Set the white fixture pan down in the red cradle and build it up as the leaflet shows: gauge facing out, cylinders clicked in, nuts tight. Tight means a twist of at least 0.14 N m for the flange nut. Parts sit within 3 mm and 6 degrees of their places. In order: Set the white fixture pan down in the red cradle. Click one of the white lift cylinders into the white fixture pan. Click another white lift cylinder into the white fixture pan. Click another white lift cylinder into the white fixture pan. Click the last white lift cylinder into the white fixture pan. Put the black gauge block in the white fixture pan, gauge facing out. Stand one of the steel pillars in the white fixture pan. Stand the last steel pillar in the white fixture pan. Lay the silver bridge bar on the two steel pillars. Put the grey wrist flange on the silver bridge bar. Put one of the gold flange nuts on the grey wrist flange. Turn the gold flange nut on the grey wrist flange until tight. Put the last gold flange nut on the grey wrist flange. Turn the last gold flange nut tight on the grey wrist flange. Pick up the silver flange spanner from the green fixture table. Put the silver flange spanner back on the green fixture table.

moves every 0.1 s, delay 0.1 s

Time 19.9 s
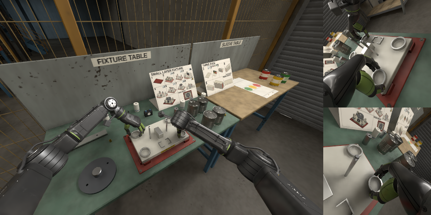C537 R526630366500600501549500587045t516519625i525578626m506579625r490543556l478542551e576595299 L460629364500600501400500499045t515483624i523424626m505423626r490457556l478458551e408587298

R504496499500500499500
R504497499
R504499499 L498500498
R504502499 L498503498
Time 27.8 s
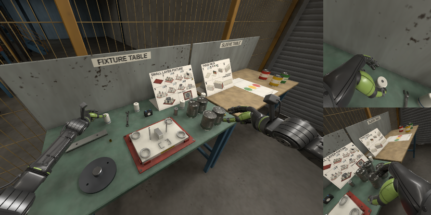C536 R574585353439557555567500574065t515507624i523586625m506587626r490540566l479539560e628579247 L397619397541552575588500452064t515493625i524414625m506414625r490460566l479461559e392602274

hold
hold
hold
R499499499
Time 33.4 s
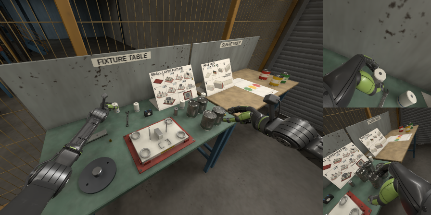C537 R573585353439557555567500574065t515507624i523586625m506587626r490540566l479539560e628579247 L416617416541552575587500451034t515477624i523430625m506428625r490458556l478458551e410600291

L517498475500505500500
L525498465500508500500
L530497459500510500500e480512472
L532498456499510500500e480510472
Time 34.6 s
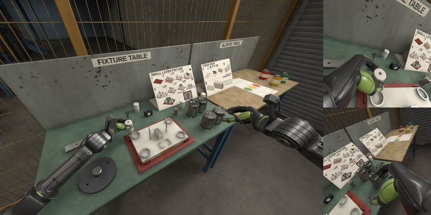C536 R573586353439557555567500574065t515507624i523586625m506587626r490540566l479539560e628579247 L453616368565554554564501423033t515477624i523430625m505428625r490458556l478458551e393610263

L533498456499511500500e496502487
L532497457499510500500e498502489
L531498458499510500500
L525498466500509500500
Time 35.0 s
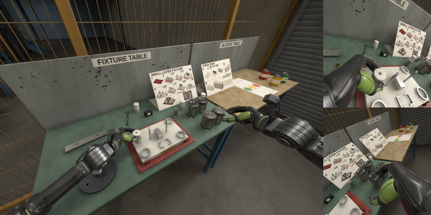C536 R573586353439557555567500574065t515507624i523586625m506587626r490540566l479539560e628579247 L467615349572555543551500414033t515477624i523430625m505428625r490458556l478458551e392611257

L519498474500507500500
L510498486
R499499499
L499499499
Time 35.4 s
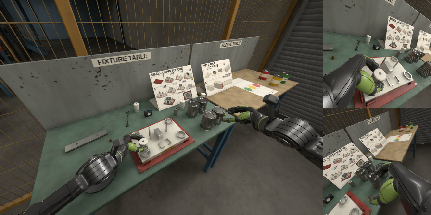C536 R573586353439557555567500574065t515507624i523586625m506587626r490540566l479539560e628579247 L476615338575555536543500410033t515477624i523430625m505428625r490458556l478458551e392613255

hold
L499500499
L499507499499500502500
L499513499498500503500
L499513499499500502500
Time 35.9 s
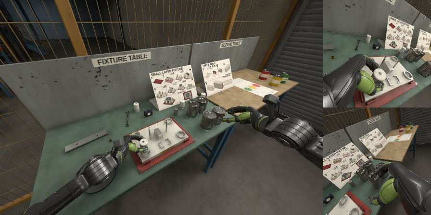C536 R573586353439557555567500574065t515507624i523586625m506587626r490540566l479539560e628579247 L476617338574557535543500410033t515477624i523430625m505428625r490458556l478458551e392613254

L499512498
L499510498
L499508499t500482496i500511498m500507498r500499500
L499506499
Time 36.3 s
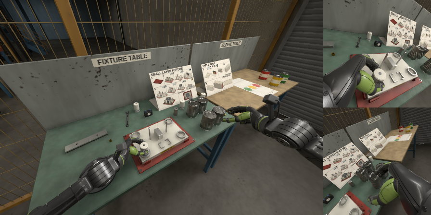C536 R573586353439557555567500574065t515507624i523586625m506587626r490540566l479539560e628579247 L476622338574558535543500410033t515478624i523430625m505428625r490458556l478458551e393615252

L499504499499500501500
hold
hold
L499502499
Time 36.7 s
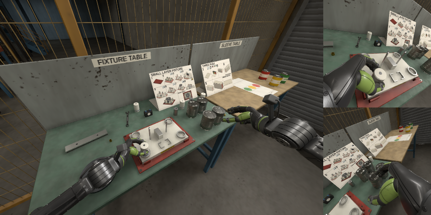C536 R573586353439557555567500574065t515507624i523586625m506587626r490540566l479539560e628579248 L476623338573558535542500409033t516478624i525431626m506428625r490457556l478458551e393615252

L499499499
L499498500e497497504
L499496500
hold
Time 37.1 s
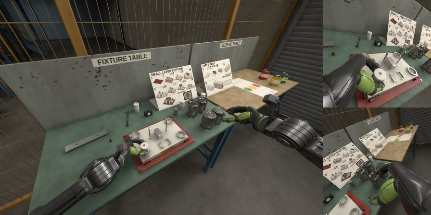C536 R573586353439557555567500574065t515507624i523586625m506587626r490540566l479539560e628579247 L476623338573559534543500409033t515478624i525431626m506428625r490457556l478458551e393614253

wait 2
L499498499t500490498i499505499m500503499
L499499499t501500500i500501500m500501500
L498500498500500500500t500502500i500498500m500498500
Lt500504500i500496500m500496500
Lt500509500i500487500m500489500r500501502l500501501
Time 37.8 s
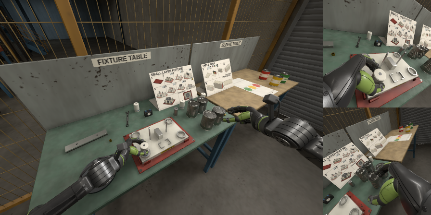C536 R573586353439557555567500574065t515507624i523586625m506587626r490540566l479539560e628579247 L476622338573559534543500410036t515480625i525430626m505428625r490457556l478458551e393614253

Lt500512499i499485499m500488500r500500504l501502505
Lt500508500i499490500m501493501r500501504l500501503
Li499497500r500503504l501502505
Lr500503504l500501504
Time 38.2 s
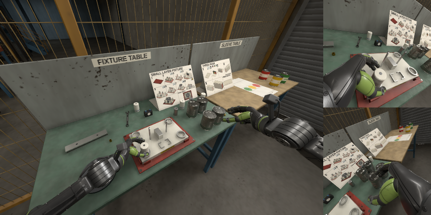C536 R573586353439557555567500574065t515507624i523586625m506587626r490540566l479539560e628579247 L476623338573559534543500410060t515490624i524415625m506416625r490458560l478460554e393614253

L498498499
L491490495r500500502l500500502
L481481492r500500502
L471474492500499500500l501500501
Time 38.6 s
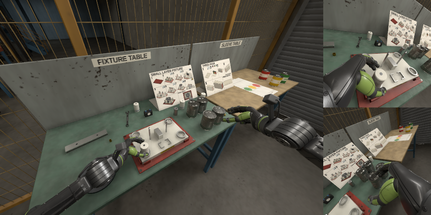C536 R573586353439557555567500574065t515507624i523586625m506587626r490540566l479539560e628579247 L474621337573559534543500410061t514491625i524416626m506416626r490461564l478461558e391613253

L463469495500498500500r500499502
L460470503500495500500
L459473513500493499500e476466496
L460474518500493499500e479466498
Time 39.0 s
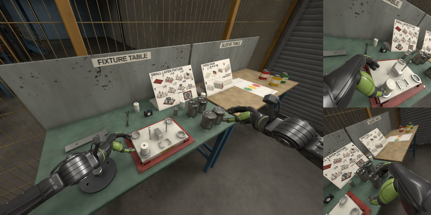C536 R573586353439557555567500574065t515507624i523586625m506587626r490540566l479539560e628579247 L460609336571559537546500411061t514491625i524416626m506416626r490460566l479461559e379600249

L458473519501492500500e483468497
L459474518501492500500e486472496
L459474518501492500500e488473496
L460474517501492499500
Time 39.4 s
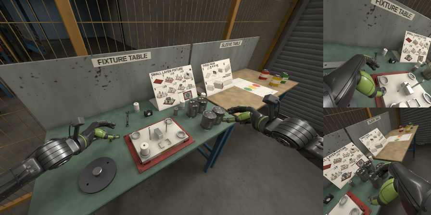C536 R573586353439557555567500574065t515507624i523586625m506587626r490540566l479539560e628579247 L442598344567559546556500417061t514491625i524416626m506416626r490460566l479461559e371586248

L461475517500492499500
L468480514500493500500
L477484509501495500500
L488491504
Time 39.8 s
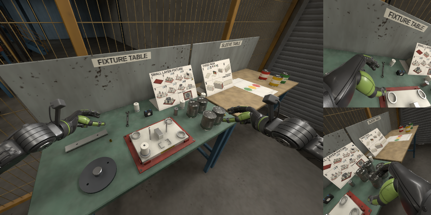C536 R573586353439557555567500574065t515507624i523586625m506587626r490540566l479539560e628579247 L426588352562558553565500424061t514491625i524416626m506416626r490460566l479461559e368576247

hold
L500499499
hold
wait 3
L501500499
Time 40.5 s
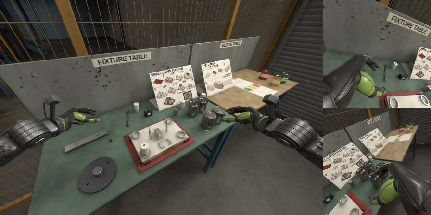C536 R573586353439557555567500574065t515507624i523586625m506587626r490540566l479539560e628579247 L422585353561557555567500425061t514491625i524416626m506416626r490460566l479461559e367575246

hold
hold
hold
B502498500
B507494500
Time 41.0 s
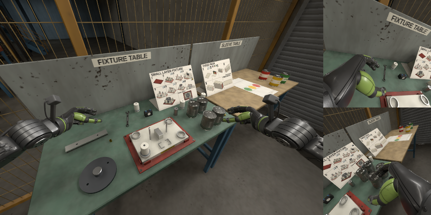C536 R573586353439557555567500574065t515507624i523586625m506587626r490540566l479539560e628579247 L423586353561557555567500425061t514491625i524416626m506416626r490460566l479461559e367575247

B515487501
B523481501
L504500504 B530474501
B536469502
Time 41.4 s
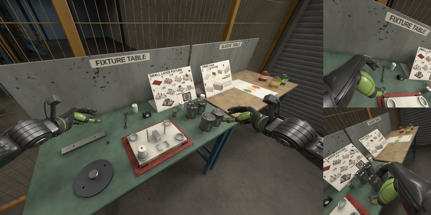C536 R574585354439557555567499574065t515507624i523586625m506587626r490540566l479539560e629579249 L423585354561557555567500425061t514491625i524416626m506416626r490460566l479461559e369576248

B541464502
B545461502
B547459502
B549457502
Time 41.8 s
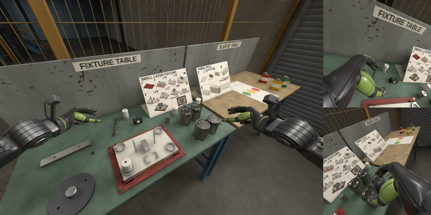C536 R574586353439557555567500574065t515507624i523586625m506587626r490540566l479539560e628579248 L423586353561557555567500425061t514491625i524416626m506416626r490460566l479461559e368575247

B550456502
B549457503
B547459503
B545462502
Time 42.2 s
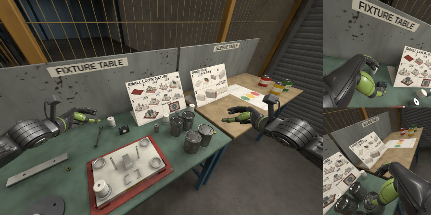C536 R573586353439557555567500574065t515507624i523586625m506587626r490540566l479539560e628579247 L422586353561557555567500425061t514491625i524416626m506416626r490460566l479461559e367575246

B540466501
B535470501
B528475502
B522481501
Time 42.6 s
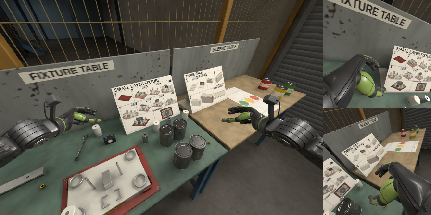C537 R573586353439557555567500574065t515507624i523586625m506587626r490540566l479539560e627579246 L422586353561557555567500425061t514491625i524416626m506416626r490460566l479461559e367575245

B514488501
B506495500
hold
hold
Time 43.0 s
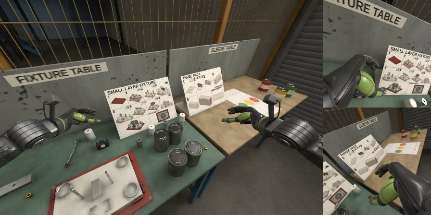C537 R573586352439557555567500574065t515507624i523586625m506587626r490540566l479539560e627579246 L422586353561557555567500425061t514491625i524416626m506416626r490460566l479461559e366574245

hold
hold
hold
hold
